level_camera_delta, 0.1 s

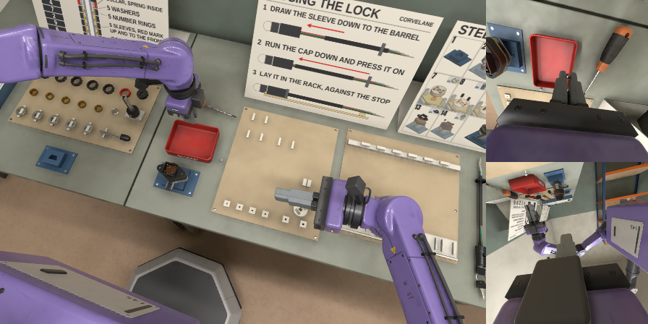R 75 601 163, -94 21 26, -27 0 -96, 0. L -139 695 398, 0 100 -1, 27 1 96, 8. Base. Camera 787, 0 93 36, 100 0 0

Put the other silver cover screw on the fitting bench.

R500500500500500500500 L502533540501500500492 B500500500
